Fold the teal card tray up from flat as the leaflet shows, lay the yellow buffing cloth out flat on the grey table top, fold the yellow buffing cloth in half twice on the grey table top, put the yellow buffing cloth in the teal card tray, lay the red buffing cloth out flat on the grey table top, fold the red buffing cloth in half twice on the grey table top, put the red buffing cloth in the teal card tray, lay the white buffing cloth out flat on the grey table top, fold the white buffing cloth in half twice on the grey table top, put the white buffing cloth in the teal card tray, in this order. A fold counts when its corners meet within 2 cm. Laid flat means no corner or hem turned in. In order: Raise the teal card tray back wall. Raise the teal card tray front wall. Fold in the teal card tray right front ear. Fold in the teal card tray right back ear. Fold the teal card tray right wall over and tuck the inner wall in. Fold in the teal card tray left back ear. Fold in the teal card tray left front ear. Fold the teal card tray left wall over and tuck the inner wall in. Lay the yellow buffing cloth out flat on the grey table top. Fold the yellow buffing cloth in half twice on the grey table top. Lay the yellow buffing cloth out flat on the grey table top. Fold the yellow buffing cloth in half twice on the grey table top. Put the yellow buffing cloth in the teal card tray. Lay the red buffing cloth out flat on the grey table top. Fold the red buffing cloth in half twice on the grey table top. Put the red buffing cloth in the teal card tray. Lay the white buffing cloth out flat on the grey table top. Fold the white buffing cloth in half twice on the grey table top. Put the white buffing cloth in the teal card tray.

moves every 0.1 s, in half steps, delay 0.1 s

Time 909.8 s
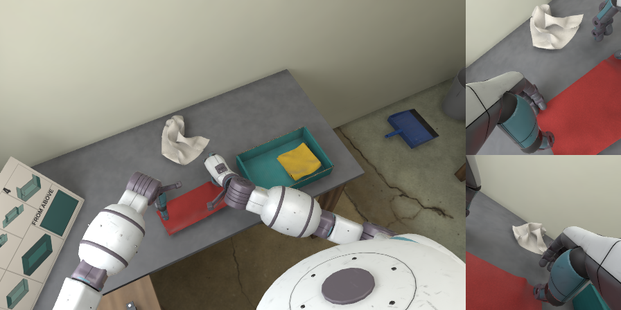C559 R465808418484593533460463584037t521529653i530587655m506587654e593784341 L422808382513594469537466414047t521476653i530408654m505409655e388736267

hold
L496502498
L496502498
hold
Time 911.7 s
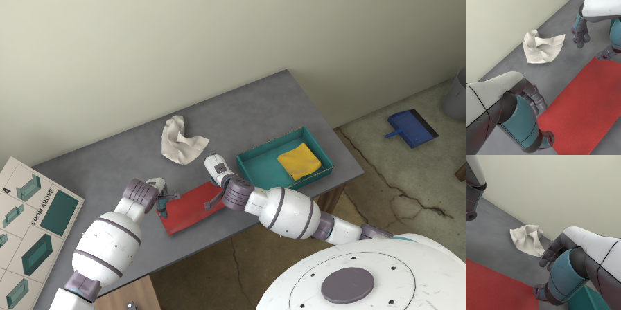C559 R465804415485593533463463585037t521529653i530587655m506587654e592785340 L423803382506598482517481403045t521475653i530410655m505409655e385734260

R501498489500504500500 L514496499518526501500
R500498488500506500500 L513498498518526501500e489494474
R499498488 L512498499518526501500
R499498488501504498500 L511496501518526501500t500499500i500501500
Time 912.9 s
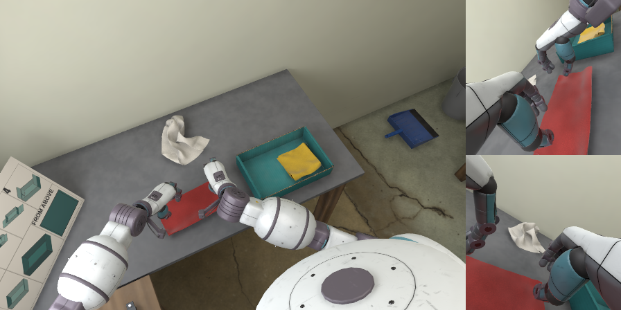C559 R466803408489593535472463589037t521529653i530587655m506587654e588788334 L430803382508598516460518410039t522472653i530412655m505412655e380731246

R501504489500506500500 L503508495512526491500
R500504491500506500500 L506508494512528491500t500499500i500501500
R500506491500506500500 L506508497514528492500
R500506491500506500500 L505508496514526492500
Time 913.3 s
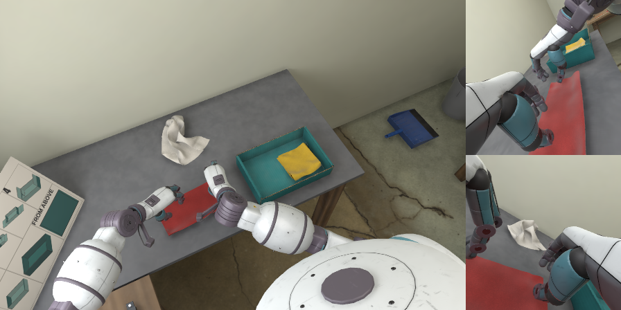C559 R466805406490593536476463590037t521529653i530587655m506587654e587790331 L432804381518596523444529422038t522472653i530413655m505413655e380732244

R499504493 L505506496511522492500
R500502496500502500500 L503506495507516495500e512520499
R502502496 L501504498504510497500
hold
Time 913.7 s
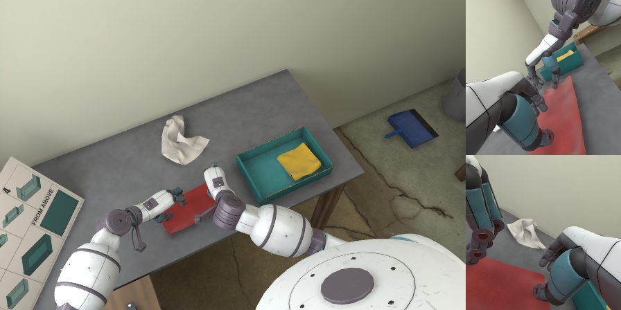C559 R466805404491593536478463590037t521529653i530587655m506587654e586791329 L433805381526593527435537434038t522471653i530413654m505413655e384739243

hold
L500500500
hold
R499502502
R499504502 L500502500
R500506500 L500506500
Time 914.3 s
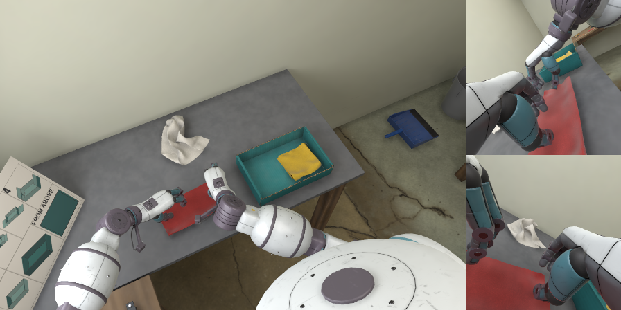C559 R466806404491593536478463590037t521529653i530587655m506587654e586791329 L433805381526593526435537434038t522471653i530413654m505413655e384739243

R501508498501500498500 L500510500501498498500
R501508498 L501508498
R500508500 L501508498
R498506499 L501506498
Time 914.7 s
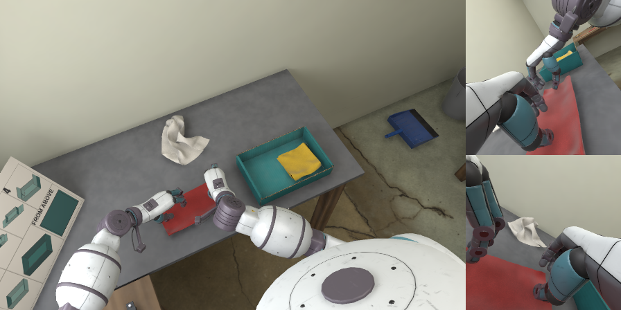C559 R466807404492593536478463590037t521529653i530587655m506587654e586791329 L433807381526593527436538433038t522471653i530413654m505413655e385741243

L501506498
R498502499
R500502500 L501502498
hold
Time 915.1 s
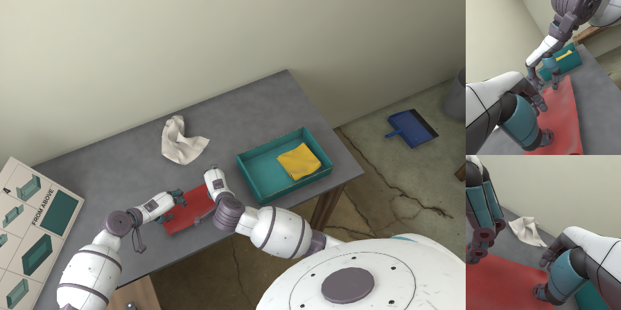C559 R466808404492593536478463590037t521529653i530587655m506587654e586791328 L433808381526593527436538433038t522471653i530413654m505413655e385741243

hold
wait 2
R500502500 L500502500
R500504500 L500504500
R500504500 L500504500
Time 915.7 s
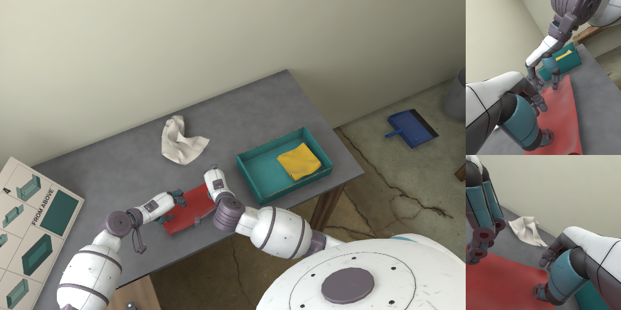C559 R466808404492593536478463590037t521529653i530587655m506587654e586791328 L433808380526593527436538433038t522471653i530413654m505413655e385741243

R500504500 L500504500
R500504500 L500504500
L500504500
hold
Rt500498500 L499504502
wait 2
Lt499502501
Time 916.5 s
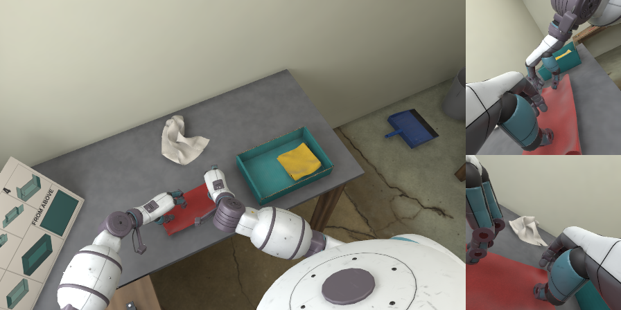C559 R466809404492593536478463590036t521530653i530587655m506587654e586791328 L433809380526593527436537433037t522470653i530413654m505413655e385741243

Rt500497500
hold
R499504502502498501500
R498504504502494501500 L501504498500496500500
R497504505500492500500 L503504495500490500500
R493504508500490500500 L506504494500488500500t499503500
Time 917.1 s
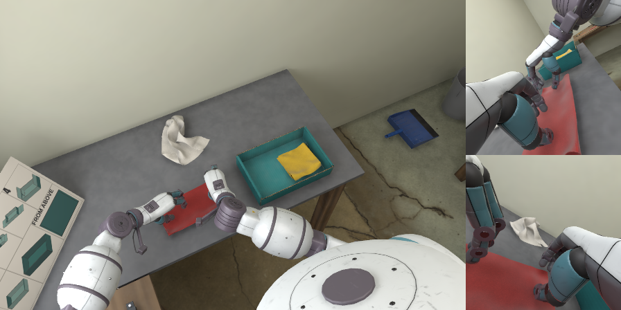C559 R466809405490593536475463589038t521529653i530587655m506587654e587791329 L433808380525593527438537431036t520470653i530413654m505413655e385741242

R493502510500486500500t500498501 L507504492500486500500
R493502510500486500500 L507502490501486498500
R493504510500486500500t501499501 L506504489501486498500t501503500
R491504509502484501500 L506504489500484500500t502503500
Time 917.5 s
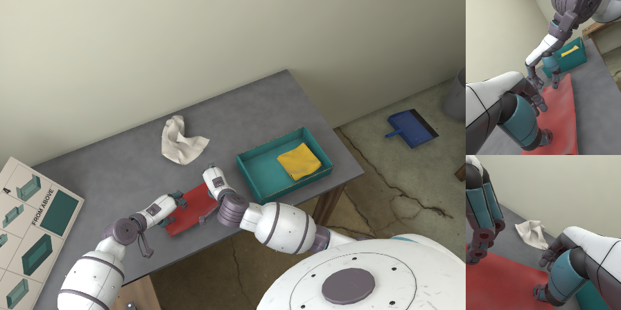C559 R464808406488593535468463587039t521528653i530587655m506587654e589789332 L434809378523593529444537426037t519470653i530413654m505413655e384739239

R490504510502482501500 L507504490500484500500
R490502510500482500500 L508502489500482500500t503504501
R489502508500482500500t501500500 L510504490500482500500
R487504507501482503500 L511504488501482498500
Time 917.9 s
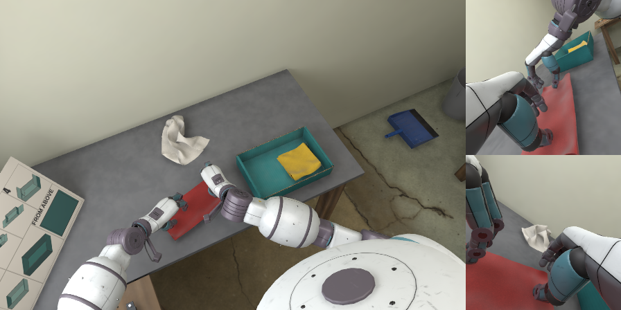C559 R462808407484593533457463582039t521528654i530587655m506587654e592787336 L435809376518593532453537420037t521471653i530413654m505413655e381735236

R489504508501480503500 L512504486501480498500
R489502508500480500500 L515504485500480500500
R487502507500478500500 L516504488500480500500
R485502506499478502500 L515504490500478500500
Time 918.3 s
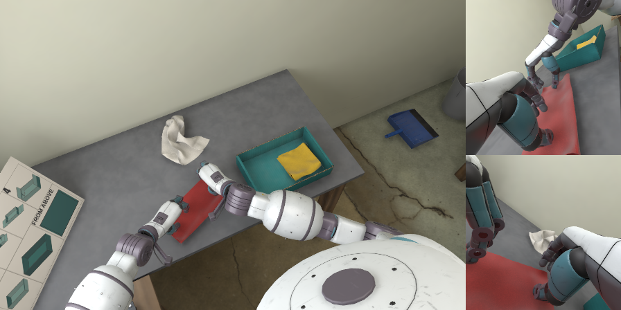C559 R460808408480593531446463576038t522529653i530587655m506587654e596784342 L438809374514593534465537414037t521471653i530413654m505413655e382737231

R485502506499478502500 L514504487502476501500
R485502503501478503500 L514504487502476501500
R485502503502478501500 L516504488502476501500t502503501
R486502501500476500500 L516504488500476500500
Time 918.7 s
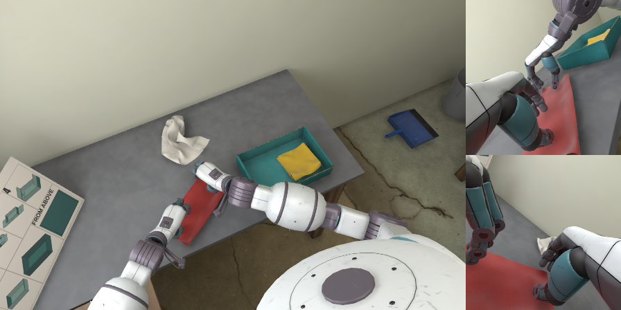C559 R456808409474593527435462566038t522529653i530587655m506587654e599779348 L440808371509593536479537409038t521471653i530413654m505413655e391751222

R484502500499476502500 L517504489500476500500
R486502501499476502500 L517504489502476501500
R485502499499476502500 L520504488502476501500
R485504499499476502500 L520504488500476500500t501503500
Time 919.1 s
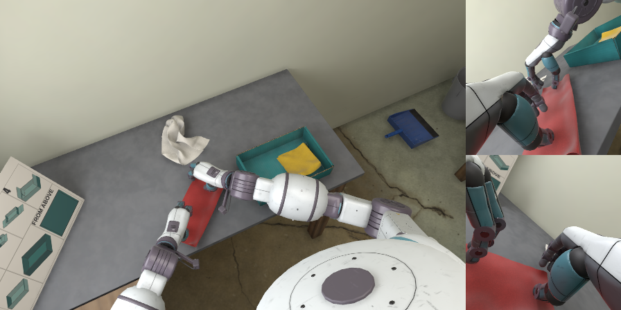C559 R453808409470593523424463554038t522529653i530587655m506587654e601773356 L443808369503593537494537407037t522471654i530413654m505413655e403764216

R483502498499476502500t501500500 L519504490500474500500
R484502496500478500500t501500500 L518504492499474502500
R484502496500478500500t499500500 L518504492499476502500t500503500
R485502494497476501500t499500500 L518504492501476503500
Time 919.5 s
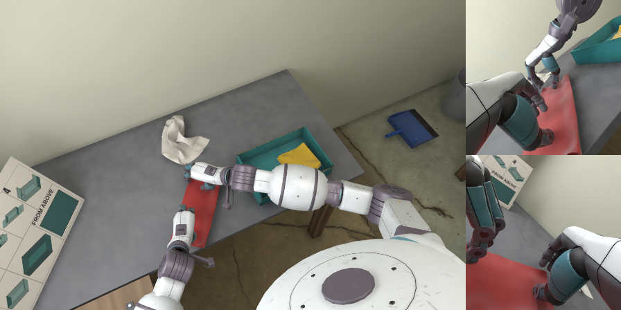C559 R450808407467593518417463540037t522530653i530587655m506587654e602766364 L447808367497593536510536407038t522472653i530413654m505413655e417775213

R485502494497476501500t500499500 L521504491502476501500
R486502492499478502500 L520504493500476500500
R486502492500478500500 L520504493499478502500
R487504491498478499500 L519502494499478502500
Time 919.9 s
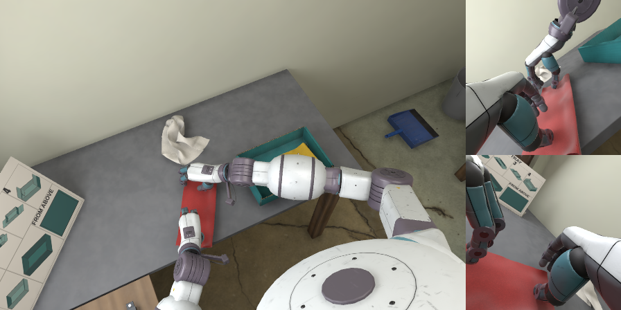C559 R447809406464593512411462526037t521530653i530587655m506587654e601757373 L451809365491593535525536410038t521471653i530413654m505413655e431784211

R487502491497478501500 L519504494499478502500t500502501
R488502489497480501500 L518504496500478500500
R488502489500480500500 L519504494500480500500
R488504489500480500500 L518504496499480502500t501503501
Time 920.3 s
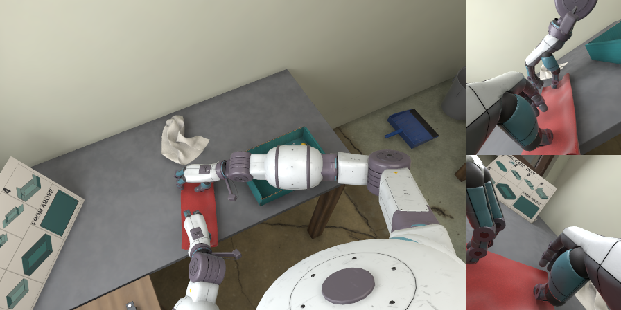C559 R444809403463593506408463511037t521530653i530587655m506587654e598744384 L454809363485593533540536416037t521470653i530413654m505413655e449792213

R490502490497482501500t501499501 L515504497499480502500
R490502490497482501500 L515504497500482500500t502504501
R491504488500482500500t502498501 L515504497500482500500
R491504488500484500500 L515504497499482502500
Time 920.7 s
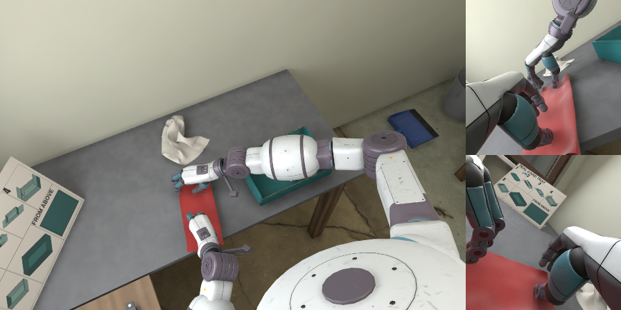C559 R442808401462593501407462500037t521530654i530587655m506587654e594734390 L457809363481593531549536421036t521470654i530413654m505413655e458795214

R491504488498486499500 L514504499499484502500
R492504486498486499500 L512502499500486500500t501505500
R492502486498486499500 L512504499500486500500
R493502487499486502500t502498500 L512504499500486500500
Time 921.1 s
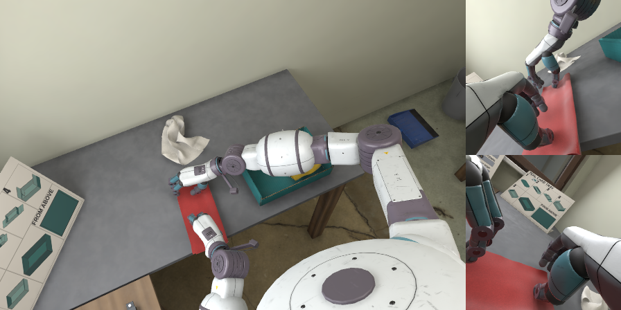C559 R440808399463593497408463489037t521529654i530587655m506587654e590731392 L460808362478593528559536427038t522471653i530413654m505413655e470798217

R493502487499488502500 L510504499499488502500
hold
Rt501499500
R498504499
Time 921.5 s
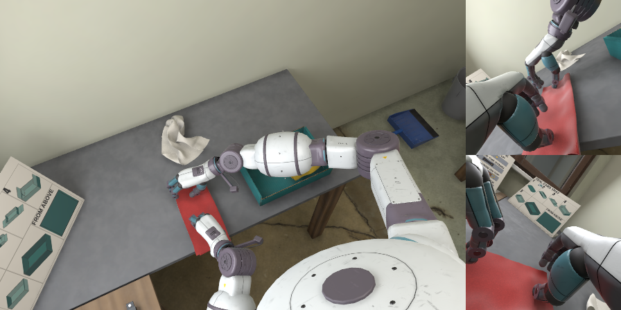C559 R439808397463593495408463485038t522528653i530587655m506587654e589734390 L461808362476593527562536430038t522471653i530413654m505413655e474798218

Rt499500500
L500500500i500499500m500499500
L501494498505502503500
Rt499500500 L503486495509504505500t500504500i500498500m500499500
L504482493509506505500t499500500
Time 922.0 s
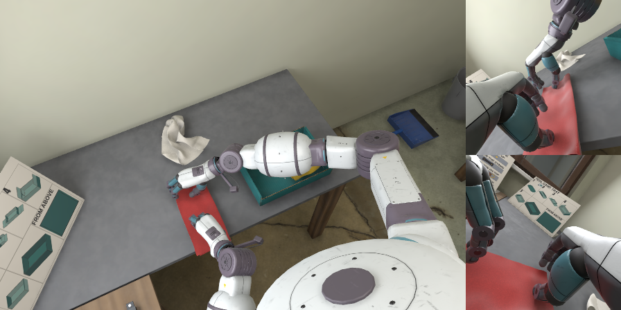C559 R439808397463593495408463485038t522529653i530587655m506587654e589734390 L461808362475593528561538431041t522474653i530413655m505412655e474798217

L502482492506506506500t499500500i500498500m500498500
Rt499500500 L507490483510508507500i500498500
L512496470513510509500m500498500
L514500462517512511500t500502500i500497500m500497500e480484428
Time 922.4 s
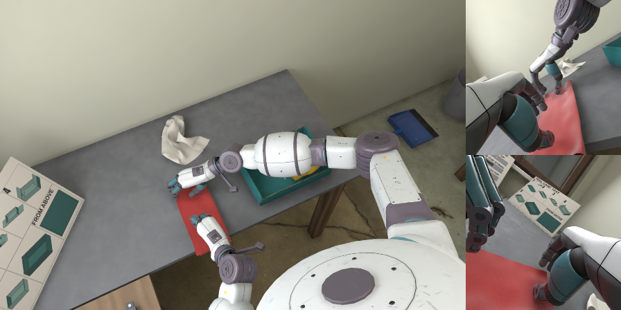C559 R439808397463593495408463485037t522529653i530587655m506587654e589734390 L462804360472590535556544430044t521475653i530410655m505410655e472797212

L514500462517512511500t500501500i500499500m500499500
L514508466516512513500t500504500i500497500m500496500
L512514470518512512500t500501500i500499500m500499500
L511518472519512510500t500504500i500496500m501496500e488476439
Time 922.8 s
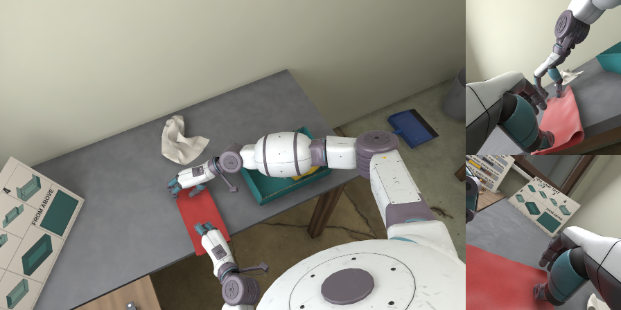C559 R439808397463593495408463485037t521529653i530587655m506587654e589735390 L465804352468581549545558432050t521477653i530407655m505407655e468793193

R500502500 L510518473519512510500t500501500i500499500m501499500
L507522483518510510500t500504500i500496500m500496500
L502528492516510509500t500501500i500499500m500499500
L499532497514510508500t500504500i500496500m500496500
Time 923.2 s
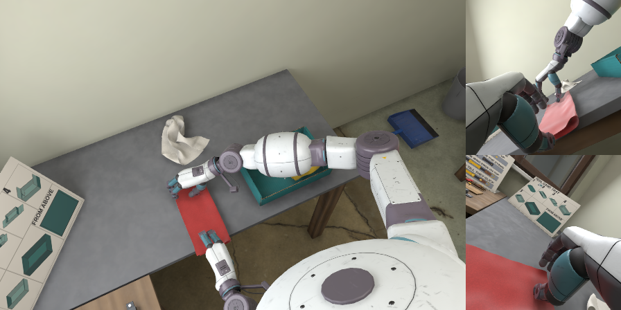C559 R439808397463593495408463485037t521530653i530587655m506587654e589735390 L467807348467573560536569437054t521479653i530405655m506404655e467790186

L501530498514510508500t500501500i500499500m500499500
L498528504509506505500t500504500i500496500m500497500
L494526511505502503500t500501500i500499500m500500499
Rt500498500 L491522516t500504500i500496500m500496500e491506516
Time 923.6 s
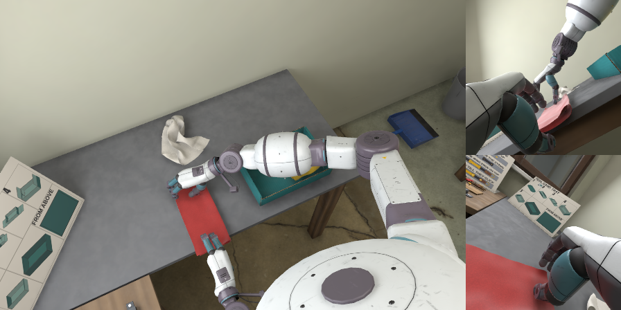C559 R439809397463593495408463485037t521530653i530587655m506587654e589735390 L467813348467565569528576441060t521482653i530402655m506402655e467788183

L492522514502500501500t501501500i500499500m500499500
L490516515t501503500i500498500m500497500
L491508516t500501500m500499500
L491504516
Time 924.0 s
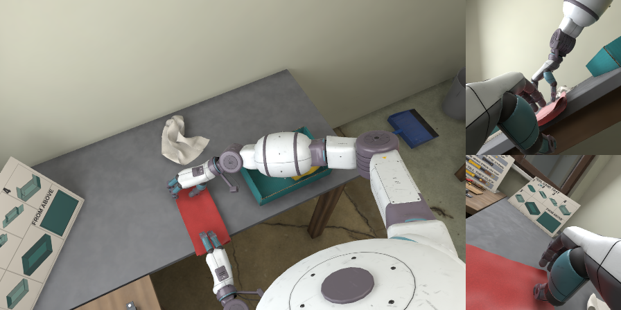C559 R439809397463593495408463485037t521529653i530587655m506587654e589735390 L465817352467564570528577443066t522485653i530399655m506399655e465790187

L492504514
hold
hold
hold
